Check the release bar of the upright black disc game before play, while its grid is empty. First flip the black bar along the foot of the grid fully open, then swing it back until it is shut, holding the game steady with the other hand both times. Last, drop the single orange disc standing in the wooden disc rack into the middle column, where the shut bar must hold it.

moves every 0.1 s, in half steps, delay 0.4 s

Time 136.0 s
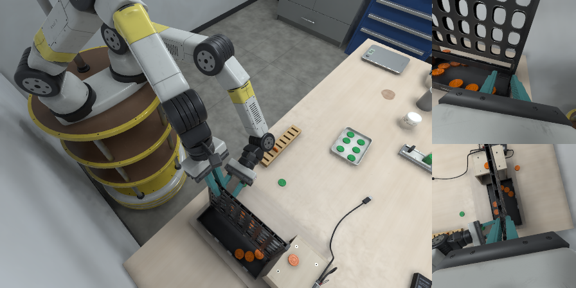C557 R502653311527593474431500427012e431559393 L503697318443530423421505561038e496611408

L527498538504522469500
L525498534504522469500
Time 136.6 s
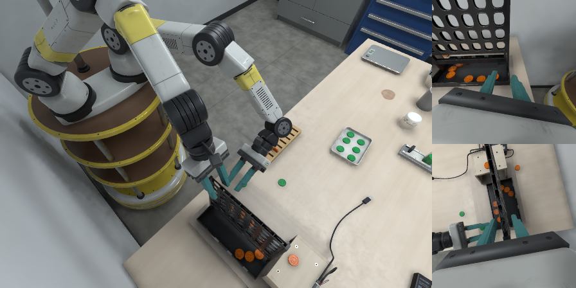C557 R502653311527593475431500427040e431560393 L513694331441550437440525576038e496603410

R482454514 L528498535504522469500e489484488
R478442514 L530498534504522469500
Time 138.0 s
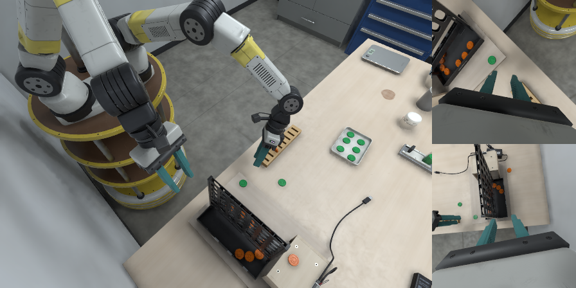C557 R477634308530593477439500421040e409540392 L538694358474591469519536591038e488584409

R461496487 L533494532504520469500
R475496491500498500500 L531494533505522470500
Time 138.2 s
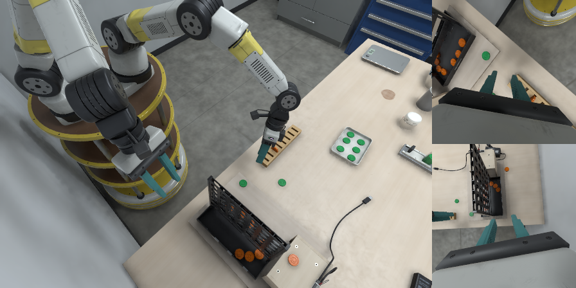C557 R469634304531593478443500418040e404537389 L542694361482594472530532590038e487580410

R486498496 L534496534503520471500
L533494532502520470500
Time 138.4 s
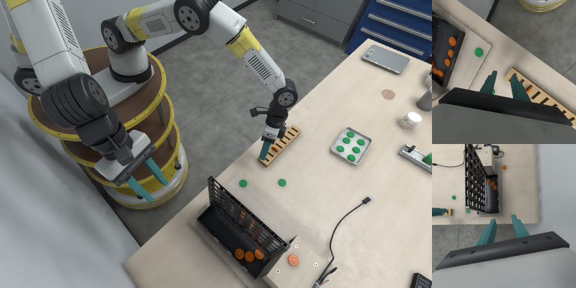C557 R462633302531593480446500416040e400535386 L546694365491596474541527587038e486577411

L529494528503518471500
L524494523504516478500
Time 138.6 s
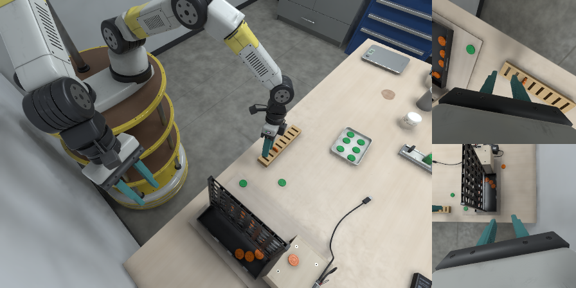C557 R458633300532593480448500415040e396534384 L550694368500597476551521584038e484574412

L516496517501510486500
L507496510500506491500
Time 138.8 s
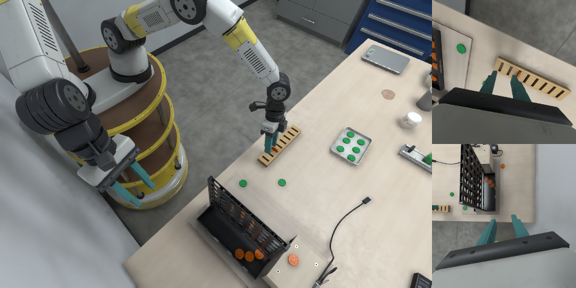C557 R456633299532593481448500415040e396534384 L554693372509597477559514580038e484572414

L503496505
L501498502501500497500
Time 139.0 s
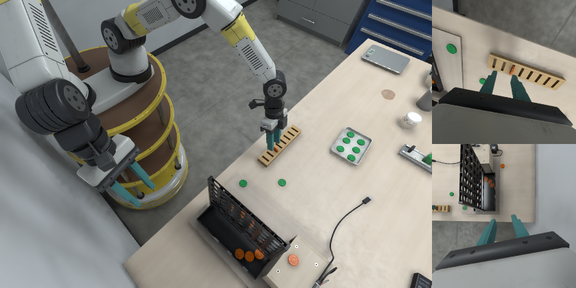C557 R456633299532593481448500415040e396534384 L557693375518596476566506575038e484569417

hold
hold
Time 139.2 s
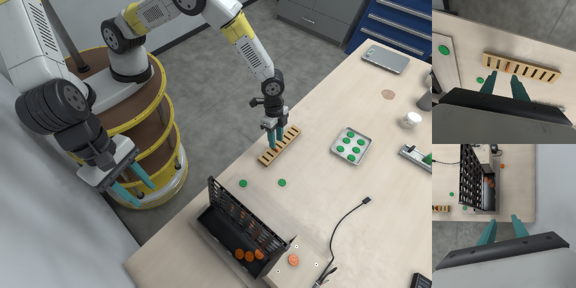C557 R456633299532593481448500415040e396534384 L559693377522595476569502572038e484568418

hold
hold
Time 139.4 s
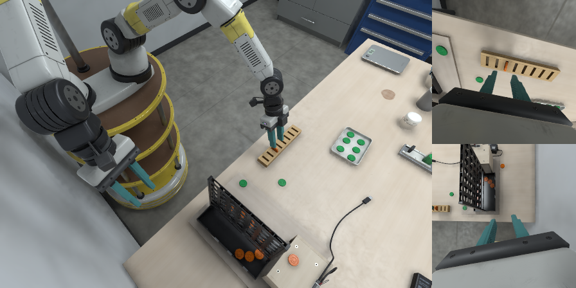C557 R456633299532593481448500415040e396534384 L560692377524594476570501571038e484568419

L498520501500500500490
L498540501
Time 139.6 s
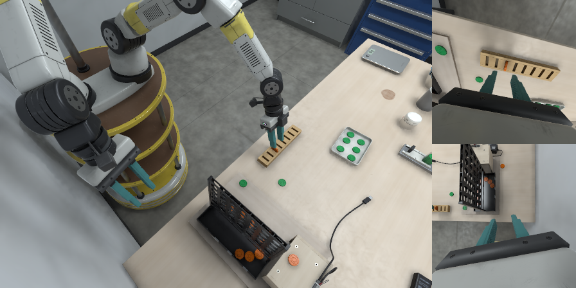C557 R456633299532593481448500415040e396534384 L560693377524594476570500571038e484568419

L500540500
L499530498
L498524501
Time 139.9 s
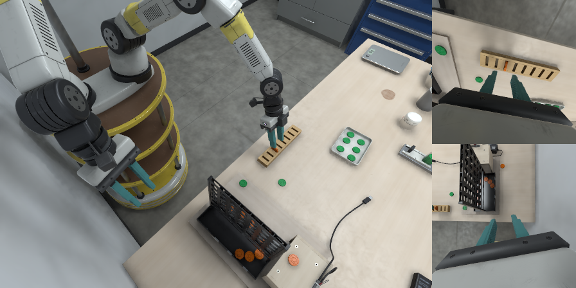C557 R456633299532593481448500415040e396534384 L560693377524594476570500571038e484568419

L498522501
L498512501
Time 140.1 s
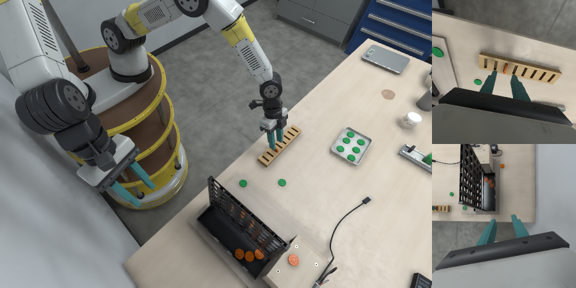C557 R456633299532593481448500415040e396534384 L560697378524594476570500571038e486571418

hold
hold
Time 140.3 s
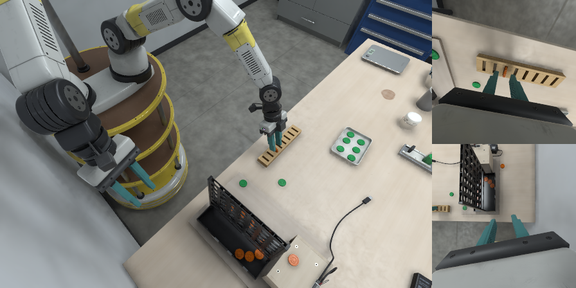C557 R456633299532593481448500415040e396534384 L560701377524594476570500571028e487573418

L497498499500500500472
hold
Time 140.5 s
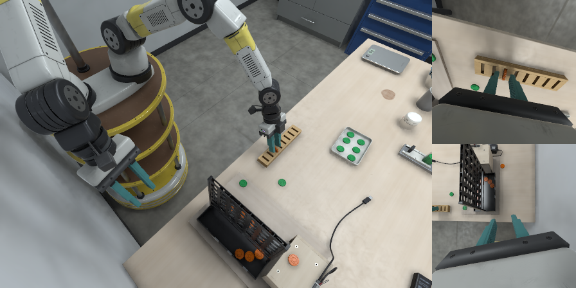C557 R456633299532593481448500415040e396534384 L560703377524594476570500571028e488575418

L498498501
hold
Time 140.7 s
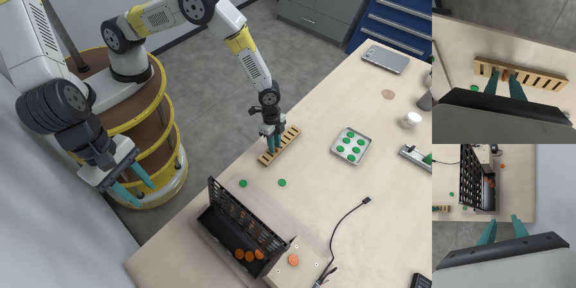C557 R456633299532593481448500415040e396534384 L560704377524594476570500571028e488575418

hold
hold
hold
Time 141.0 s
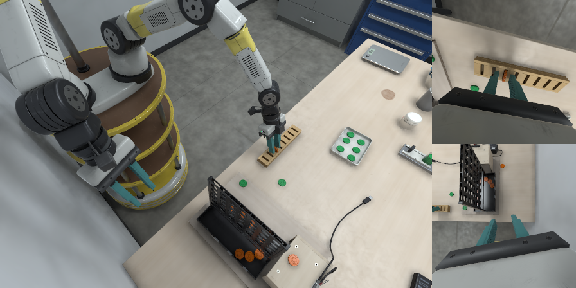C557 R456633299532593481448500415040e396534384 L560704377524594476570500571022e488575418

hold
L498478501e491492491
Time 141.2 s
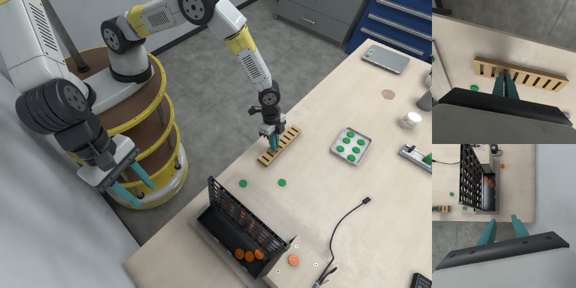C557 R456633299532593481448500415040e396534384 L560704377524594476570500571005e488575418

L497454499
L494426494
L490408485
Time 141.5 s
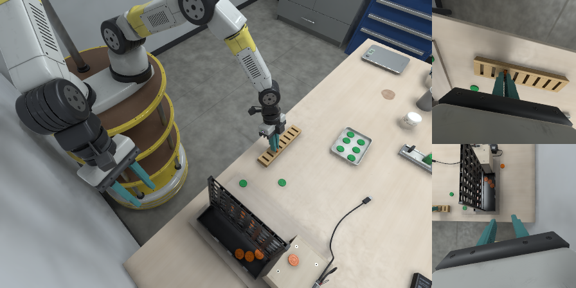C557 R456633299532593481448500415040e396534384 L560704377524594476570500571006e488575418

L480410467
L470420448
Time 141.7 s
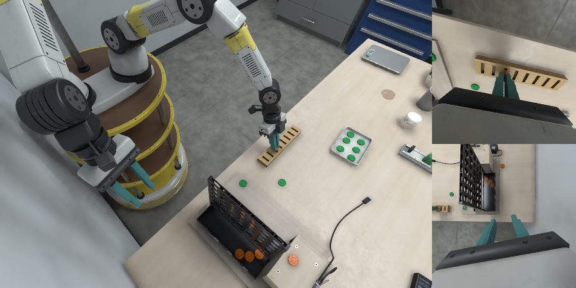C557 R456633299532593481448500415040e396534384 L560701377524594476570500571006e488574418

L465426435
L463430431500498500500
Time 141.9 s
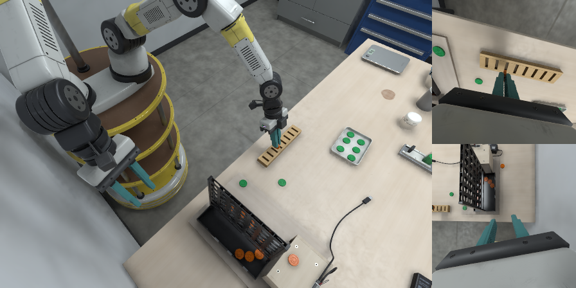C557 R456633299532593481448500415040e396534384 L560692376524594476570500571006e484570418

L462432429
L463432431
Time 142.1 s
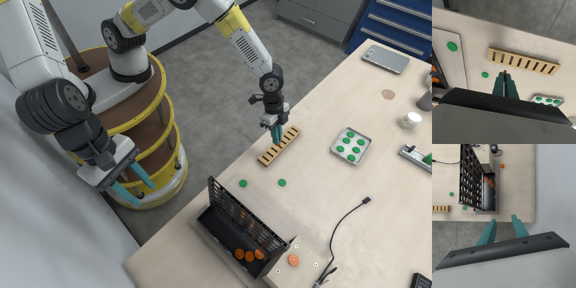C557 R456633299532593481448500415040e396534384 L557683372524594476570500571006e479564416

L463432431
L463432431
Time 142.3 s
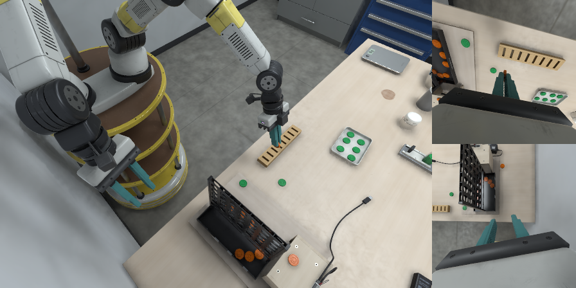C557 R456633299532593481448500415040e396534384 L554675365524594476570500572006e474560413

L463432431
L462432429e461498464
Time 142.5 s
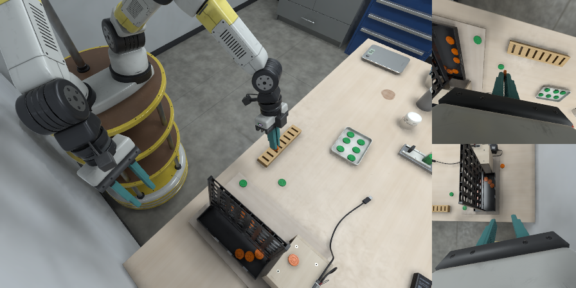C557 R456633299532593481448500415040e396534384 L550668357524594476569500572006e468557409

L461432432
L461432432
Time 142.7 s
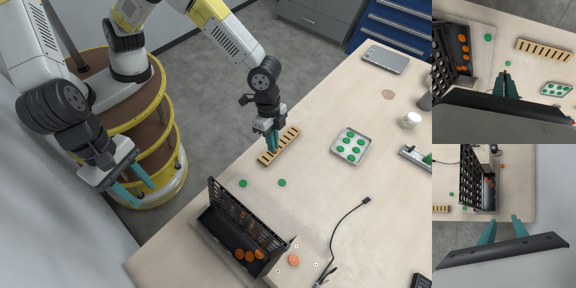C557 R456633299532593481448500415040e396534384 L546661349524594476569500572005e463555407

L463434431
L461438428500498500500
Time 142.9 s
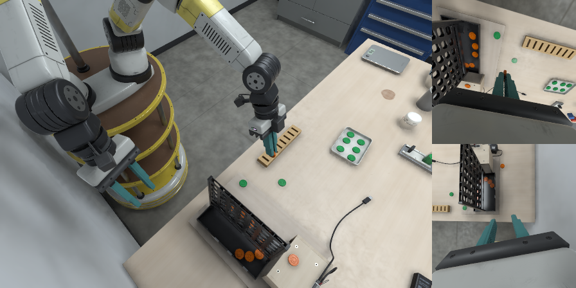C557 R456633299532593481448500415040e396534384 L542653341524594476569500572005e459554404

L458446422
L457460419
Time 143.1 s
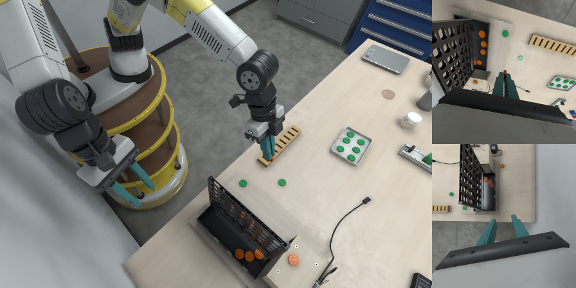C557 R456633299532593481448500415040e396534384 L538646334524594476569500572005e454554400

L455484415
L455504415
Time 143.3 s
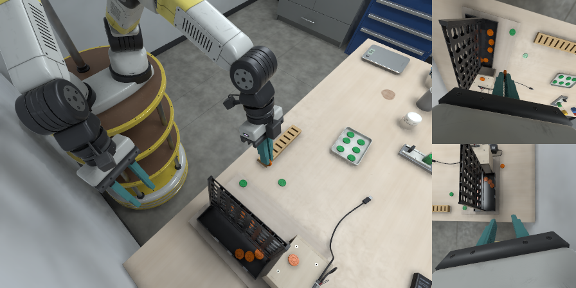C557 R456633299532593481448500415040e396534384 L534639326524594476569500572005e452554398

L459518424
L467524438
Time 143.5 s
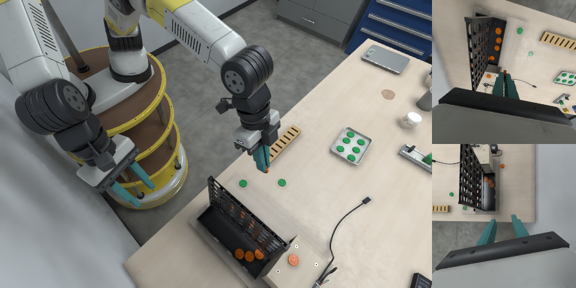C557 R456633299532593481448500415040e396534384 L530633317525594477569500573005e449556394

L477522462
L487516480
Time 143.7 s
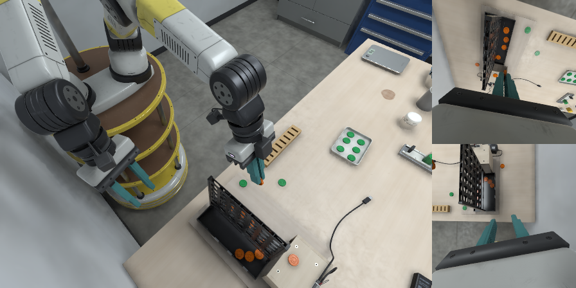C557 R456633299532593481448500415040e396534384 L525633307525594477569500573005e448560389

L494508492
hold
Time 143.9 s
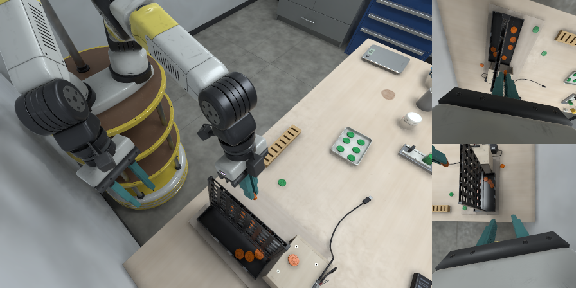C557 R456633299532593481448500415040e396534384 L520635299525594477569500573005e447565384

hold
hold
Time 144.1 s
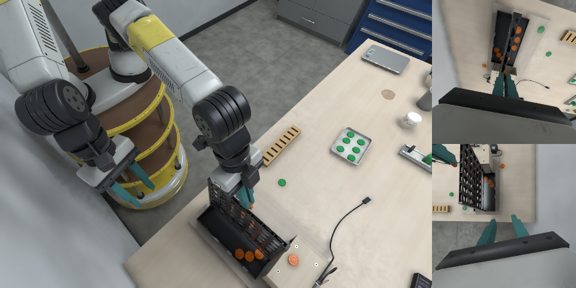C557 R456633299532593481448500415040e396534384 L519637296525594477569500573005e447569381

hold
hold
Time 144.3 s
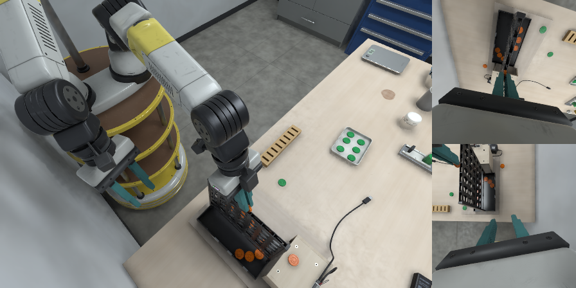C557 R456633299532593481448500415040e396534384 L518638295525594477569500573005e447570380

L498498505
L499500507
hold
L499498503
hold
